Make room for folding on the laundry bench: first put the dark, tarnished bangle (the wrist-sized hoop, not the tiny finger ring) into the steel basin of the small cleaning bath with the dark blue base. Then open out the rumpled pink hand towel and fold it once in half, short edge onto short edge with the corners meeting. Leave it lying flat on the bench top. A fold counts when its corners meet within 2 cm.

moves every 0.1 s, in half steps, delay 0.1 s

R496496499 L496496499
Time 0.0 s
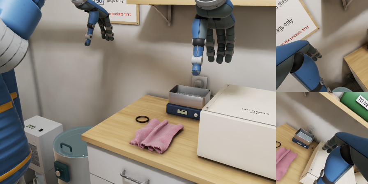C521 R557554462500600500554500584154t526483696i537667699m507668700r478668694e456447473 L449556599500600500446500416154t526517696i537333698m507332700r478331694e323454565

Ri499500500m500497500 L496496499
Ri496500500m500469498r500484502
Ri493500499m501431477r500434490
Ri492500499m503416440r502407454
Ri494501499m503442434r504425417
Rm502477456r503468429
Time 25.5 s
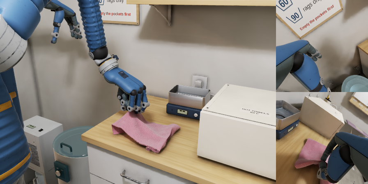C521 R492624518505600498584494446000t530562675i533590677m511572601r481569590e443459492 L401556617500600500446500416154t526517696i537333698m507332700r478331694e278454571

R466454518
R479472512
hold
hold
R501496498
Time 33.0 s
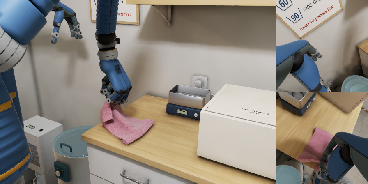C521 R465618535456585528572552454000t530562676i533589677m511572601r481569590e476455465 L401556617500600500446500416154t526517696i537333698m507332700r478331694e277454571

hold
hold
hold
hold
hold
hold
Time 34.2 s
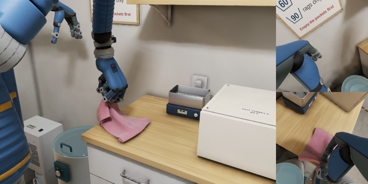C521 R457617541456586528572552454000t530562676i533589677m511572601r481569590e470455471 L401556617500600500446500416154t526517696i537333698m507332700r478331694e278454571

R406476559e453512552
R409474558e457512547
R409470556501498503500e461512542
R412466555e462510538
R415464552
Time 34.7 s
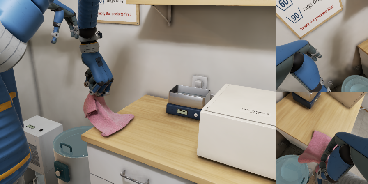C521 R440613552457586528572551453000t530562676i533589677m511572601r481569590e459454479 L401556617500600500446500416154t526517696i537333698m507332700r478331694e278454571

R418460550
R420460549
R423460546
R436466540e470512526
R449472531
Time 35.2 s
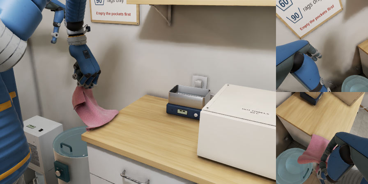C521 R425606562457586527572551454000t530562676i533589677m511572601r481569590e451454484 L400556617500600500446500416154t526517696i537333698m507332700r478331694e278454571

R468482519
hold
hold
hold
hold
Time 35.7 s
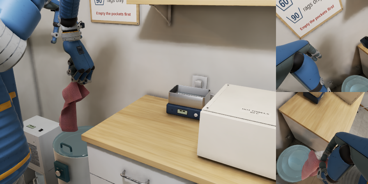C521 R420603566456586528572552454000t530562676i533589677m511572601r481569590e449454485 L401556617500600500446500416154t526517696i537333698m507332700r478331694e278454571

hold
hold
hold
hold
hold
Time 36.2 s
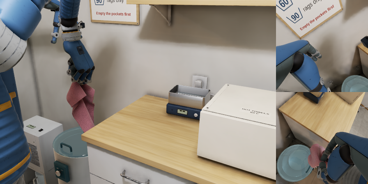C521 R419603566456585528572552454000t530562676i533589677m511572601r481569590e449454485 L400556617500600500446500416154t526517696i537333698m507332700r478331694e278454571

hold
hold
hold
hold
hold
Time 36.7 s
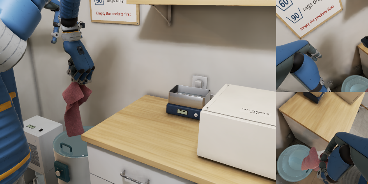C521 R419603566456585528572552454000t530562676i533589677m511572601r481569590e449454485 L401556617500600500446500416154t526517696i537333698m507332700r478331694e278454571

hold
hold
hold
hold
hold
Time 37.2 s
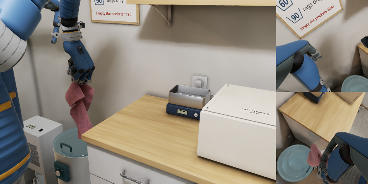C521 R419603566456585528572552454000t530562676i533589677m511572601r481569590e449454485 L401556617500600500446500416154t526517696i537333698m507332700r478331694e278454571

hold
hold
hold
hold
hold
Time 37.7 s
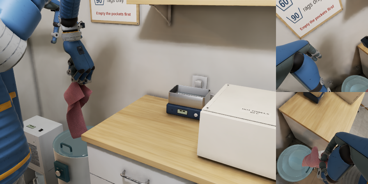C521 R419603566456585528572552454000t530562676i533589677m511572601r481569590e449454485 L401556617500600500446500416154t526517696i537333698m507332700r478331694e278454571

hold
hold
hold
hold
hold
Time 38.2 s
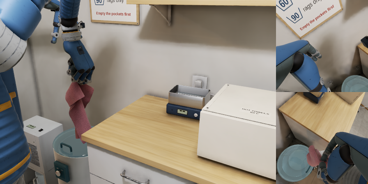C521 R419603566456585528572552454000t530562676i533589677m511572601r481569590e449454485 L401556617500600500446500416154t526517696i537333698m507332700r478331694e278454571

hold
hold
hold
hold
hold
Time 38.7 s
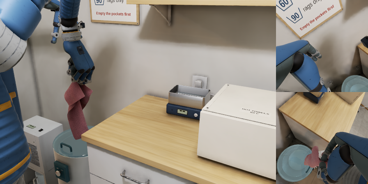C521 R419603566456585528572552454000t530562676i533589677m511572601r481569590e449454485 L401556617500600500446500416154t526517696i537333698m507332700r478331694e278454571

hold
hold
hold
hold
hold
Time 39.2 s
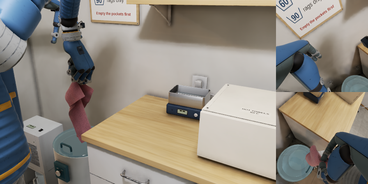C521 R419603566456585528572552454000t530562676i533589677m511572601r481569590e449454485 L401556617500600500446500416154t526517696i537333698m507332700r478331694e278454571

hold
hold
hold
hold
hold
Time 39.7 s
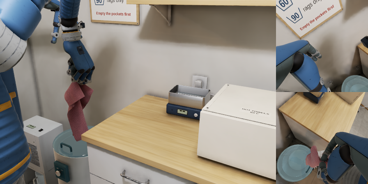C521 R419603566456585528572552454000t530562676i533589677m511572601r481569590e449454485 L401556617500600500446500416154t526517696i537333698m507332700r478331694e278454571

hold
hold
hold
hold
hold
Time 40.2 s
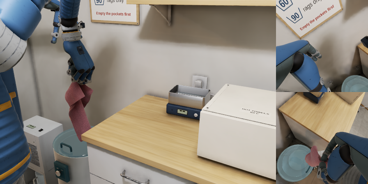C521 R419603566456585528572552454000t530562676i533589677m511572601r481569590e449454485 L401556617500600500446500416154t526517696i537333698m507332700r478331694e278454571

hold
hold
hold
hold
hold
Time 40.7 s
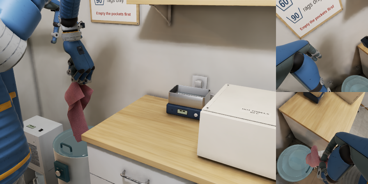C521 R419603566456585528572552454000t530562676i533589677m511572601r481569590e449454485 L401556617500600500446500416154t526517696i537333698m507332700r478331694e278454571

hold
hold
hold
hold
hold
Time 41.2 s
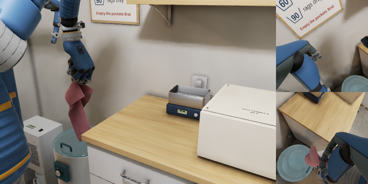C521 R419603566456585528572552454000t530562676i533589677m511572601r481569590e449454485 L401556617500600500446500416154t526517696i537333698m507332700r478331694e278454571

hold
hold
hold
hold
hold
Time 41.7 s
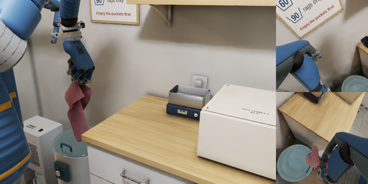C521 R419603566456585528572552454000t530562676i533589677m511572601r481569590e449454485 L401556617500600500446500416154t526517696i537333698m507332700r478331694e278454571

hold
hold
hold
hold
hold
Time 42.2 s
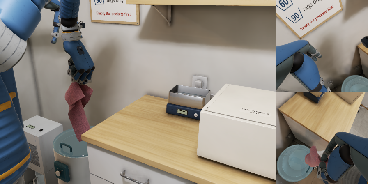C521 R419603566456585528572552454000t530562676i533589677m511572601r481569590e449454485 L401556617500600500446500416154t526517696i537333698m507332700r478331694e278454571

hold
hold
hold
hold
hold
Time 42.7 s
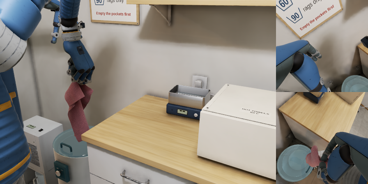C521 R419603566456585528572552454000t530562676i533589677m511572601r481569590e449454485 L401556617500600500446500416154t526517696i537333698m507332700r478331694e278454571

hold
hold
hold
hold
hold
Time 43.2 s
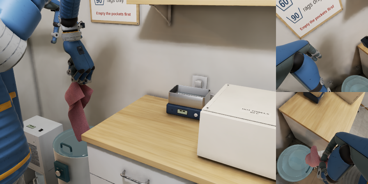C521 R419603566456585528572552454000t530562676i533589677m511572601r481569590e449454485 L401556617500600500446500416154t526517696i537333698m507332700r478331694e278454571

hold
hold
R513508487
R526520479
R545536467499500497500
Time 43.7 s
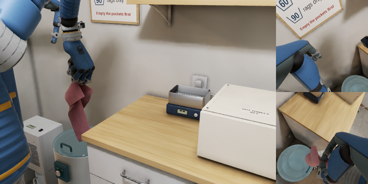C521 R420604565456585528572552454000t530562676i533589677m511572601r481569590e450454485 L400556617500600500446500416154t526517696i537333698m507332700r478331694e278454571

R558546460
R566550455499500497500e527524507
R568554453499502497500e527524507
R570554454497500495500
R568554453
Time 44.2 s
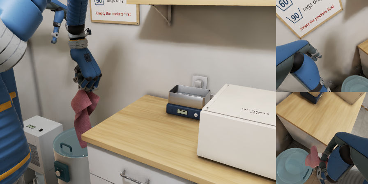C521 R431613559457586527573551454000t530562676i533589677m511572601r481569590e455457484 L401556617500600500446500416154t526517696i537333698m507332700r478331694e278454571

R568556453497500495500
R566556455497500495500
R561560457497502495500
R555562462496502492500e507538528
R547564467496502492500e499542534
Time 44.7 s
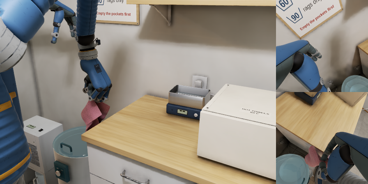C521 R444625551458587526574549454000t530562676i533589677m511572601r481569590e460461485 L401556617500600500446500416154t526517696i537333698m507332700r478331694e277454571

R542566470496500492500e493544540
R541562472496500492500e496546537
R544558469496500492500
R552544465
R560530459
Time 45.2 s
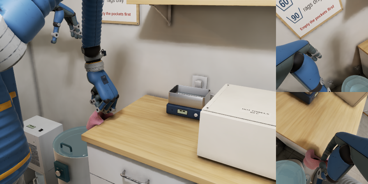C521 R452637545462589524575545452000t530562676i533589677m511572601r481569590e460468491 L400556617500600500446500416154t526517696i537333698m507332700r478331694e277454571

R565516457
R569506452
R569502452e542506476
R569498452
R570498454
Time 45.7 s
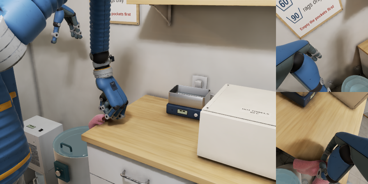C521 R464641537462590524576544452000t530562676i533589677m511572601r481569590e466468486 L401556617500600500446500416154t526517696i537333698m507332700r478331694e277454571

R571498452499502497500
R571498452
R572498450
R572498450497500495500e536508474
R574498449494500492500e527508484
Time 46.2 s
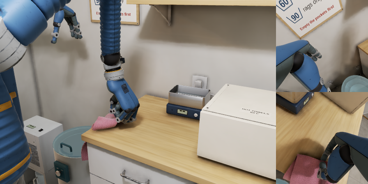C521 R478641529463590524576544452000t530562676i533589677m511572601r481569590e474467479 L401556617500600500446500416154t526517696i537333698m507332700r478331694e277454571

R574498451493500489500e516506491
R576498450494500487500e513506494
R576498450494500487500e512508496
R577498448492500487500e512508496
R577496448492502487500e511508498
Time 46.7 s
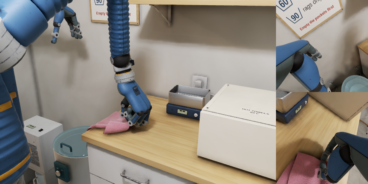C521 R492641519468593520578538451000t530562676i533589677m511572601r481569590e477467477 L401556617500600500446500416154t526517696i537333698m507332700r478331694e277454571

R578496450492500487500e511510499
R579496448492500487500e511510499
R576496450494500487500e511512499
R577498448494500487500e510514501
R576498450494502487500e509516503
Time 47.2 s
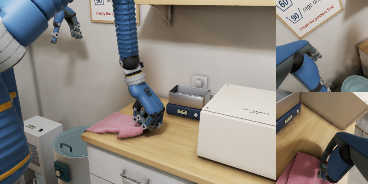C521 R508641510475596516581530449000t530562676i533589677m511572601r481569590e478467475 L401556617500600500446500416154t526517696i537333698m507332700r478331694e277454571

R576498450492500487500e511516504
R574496449492502487500e511518504
R566496455493500489500e511518506
R553496463495500490500e509516505
R534498475e506516506
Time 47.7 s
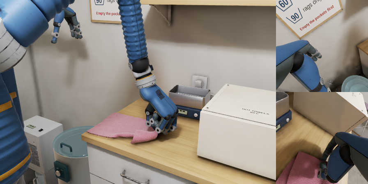C521 R522642500481598512582522448000t530562675i533590677m511572601r481569590e480468474 L401556617500600500446500416154t526517696i537333698m507332700r478331694e277454571

Re504514508
R504498493e504512508
Re504512506
Re505510504
Re505510504
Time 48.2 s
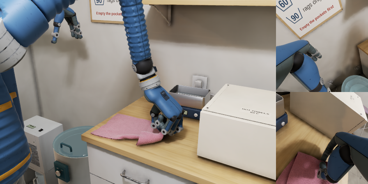C521 R526642498484598511583520448000t530562675i533590677m511572601r481569590e480468475 L401556617500600500446500416154t526517696i537333698m507332700r478331694e277454571

Re506510502
Re508510501
hold
Rt500503498i501497498m500499504r500499503
Rt499493500i499507500m500499509r500496510
Rt499486501i498513501m500497513r500498510
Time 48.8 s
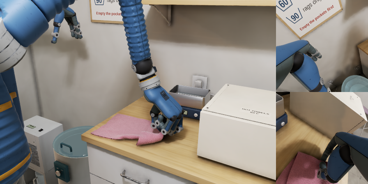C521 R526642498484598511583519447000t530561675i533590677m511571604r482568592e479468475 L401556617500600500446500416154t526517696i537333698m507332700r478331694e277454571

Rt499485501i498513501m500499507r500499509
Rt500491501m500500504r500499508
Rt500497500i500502500m499501506r500499505
hold
hold
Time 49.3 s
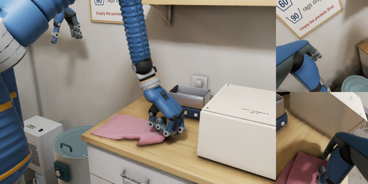C521 R526642498484598511583519447015t529546676i531604678m511569617r482564606e479468475 L401556617500600500446500416154t526517696i537333698m507332700r478331694e277454571

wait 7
R499494497
R499480497
R496462499
R494440500
R486424504
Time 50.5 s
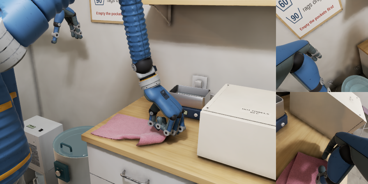C521 R526639498484598511583519447015t529547676i532604678m510570619r482565606e479465473 L401556617500600500446500416154t526517696i537333698m507332700r478331694e277454571

R462422513497498497500e467452487
R430430525492496491500e430458525
R399448538491494484500
R379460546487492481500
R377472545486492480500
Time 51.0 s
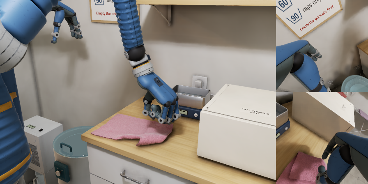C521 R517626502489599508585514448015t529547676i532604678m510570619r482565606e464455477 L401556617500600500446500416154t526517696i537333698m507332700r478331694e278454571

R385480541487492483500
R408486530490492486500e411510558
R431490523492494491500e435510541
R458494511e466510525
R477496505498498499500e494508511
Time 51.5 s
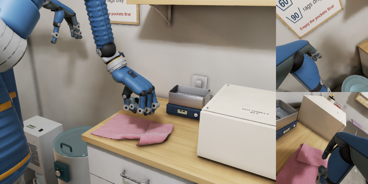C521 R499623508501600500588500452015t529547676i532604678m510570619r482565606e445455488 L401556617500600500446500416154t526517696i537333698m507332700r478331694e278454571

Re509508503
hold
hold
hold
R508510490501494498500
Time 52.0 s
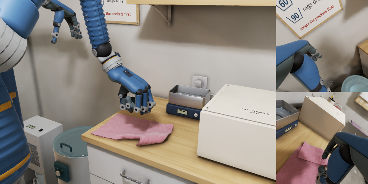C521 R497623509501600500588499452015t529547676i532604678m510570619r482565606e444455488 L401556617500600500446500416154t526517696i537333698m507332700r478331694e277454571

R518524483499488496500
R533546471497480491500e485554550
R544562464496474488500e503570554
R545574460494472487500e533580547
R539578465496474488500e545586541
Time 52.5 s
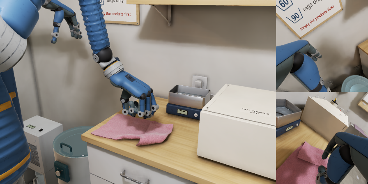C521 R502630505504600498592495462015t529547676i532604678m510570619r482565606e444463495 L401556617500600500446500416154t526517696i537333698m507332700r478331694e278454571

R528574474497482491500e542584537
R517568482
R508556490
R502548494
hold
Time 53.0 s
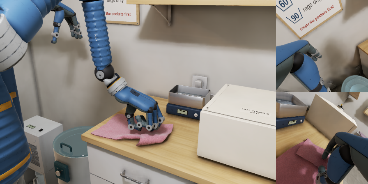C521 R507643502509600497595490471015t529547676i532604678m510570619r482565606e450475500 L401556617500600500446500416154t526517696i537333698m507332700r478331694e277454571

R499516497
hold
hold
hold
Rt500506500i500496500
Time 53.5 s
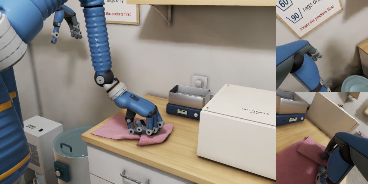C521 R507646501510599497595490471015t529547676i532604678m510570619r482565606e450477501 L401556617500600500446500416154t526517696i537333698m507332700r478331694e277454571

R501500498t500507500i500495500
hold
Rt500502500i500495500
hold
Rt500501500i501495500
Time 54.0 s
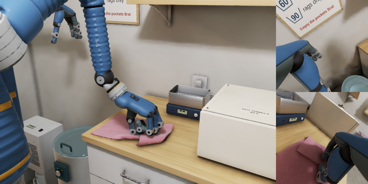C521 R507646502510599497595490471005t529553676i532598679m510570619r482565606e450477501 L401556617500600500446500416154t526517696i537333698m507332700r478331694e278454571

Rt500502500i501495500
Rt500503500i501495500
Rt500504500i500495500
Ri500495500
Rt500504500i500494500
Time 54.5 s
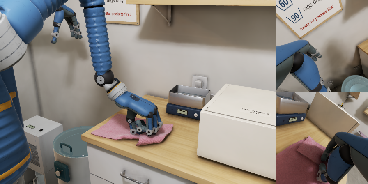C521 R507646502510599497595490471000t529556677i533593679m510570619r482565606e450477501 L401556617500600500446500416154t526517696i537333698m507332700r478331694e278454571

Rt500504499i501494499
Rt500505499i501494499
Rt500505499i501494499
Ri500495500
Rt500500499i500495499
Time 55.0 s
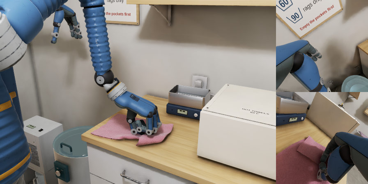C521 R507646502510599497595490471000t529559677i533586680m510570619r482565606e450477501 L401556617500600500446500416154t526517696i537333698m507332700r478331694e278454571

Rt500502499i500497499
Rt501507497i501494496m500500497r500500497
Rt502511496i502491495m501499495r500500495
Rt501511495i502490494m501499495r500500495
Ri502491495m500500495r500500495
Rm500500495r500501495
Rm500500495r500501495
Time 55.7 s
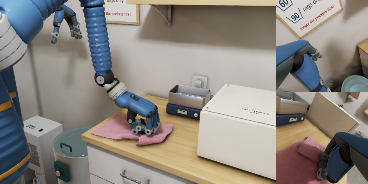C521 R507646502510599497595490471000t530562675i534584678m511569612r482565599e450477501 L401556617500600500446500416154t526517696i537333698m507332700r478331694e278454571

Rm500500495r500501496
Rt500509496m500500495r500501496
Rm500500495r500501496
Rm500501496r500501497
Rm500502497r500502498
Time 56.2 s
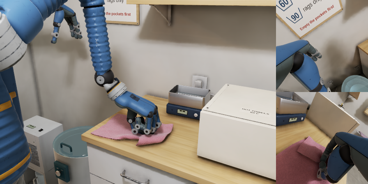C521 R507646502510599497595490471000t531562675i534584678m511569604r481567592e450477501 L401556617500600500446500416154t526517696i537333698m507332700r478331694e278454571

Rm500502498r500502498
Rm500502499
R499498496
R504486495503502505500
R508470494504502508500
R515454492506504513500
